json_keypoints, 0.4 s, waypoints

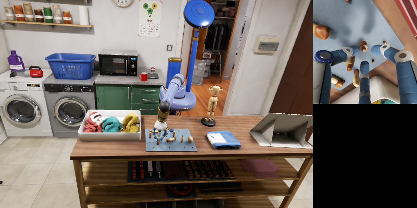R 660 -282 57, 3 -10 -99, 22 -97 10, 29, tips 0 -22 147, 19 11 147, -20 11 146. Base. Camera 1718 -512 860, -88 17 -44, 15 99 7
{"arm": {"points": [656.4, -269.8, 176.2, 654.8, -258.0, 54.4, 665.7, -305.1, 59.4], "thumb": [0.0, -22.2, 146.7], "index": [19.3, 11.0, 146.6], "middle": [-19.5, 11.1, 146.4]}, "base": [0.0, 0.0, 0.000]}

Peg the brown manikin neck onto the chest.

{"arm": {"points": [656.6, -268.9, 147.8, 655.0, -257.0, 25.9, 665.9, -304.2, 30.9], "thumb": [0.0, -22.3, 146.8], "index": [19.6, 11.0, 146.7], "middle": [-19.1, 11.4, 146.5]}, "base": [0.2, 0.0, 0.000]}
